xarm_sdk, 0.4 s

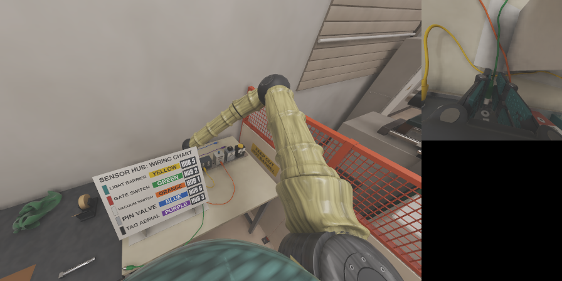R 646 -137 926, -20 15 -97, 2 99 15, 14. Base. Camera 127 -36 1679, 69 -32 -65, -42 -91 0
arm.set_servo_cartesian([645.7, -137.1, 925.8, 171.3, -11.8, -179.3])
arm.set_gripper_position(104)
base.move(0.0, 0.0, 0.0)

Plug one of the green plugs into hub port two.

arm.set_servo_cartesian([645.7, -137.3, 925.7, 171.4, -11.8, -179.3])
arm.set_gripper_position(2)
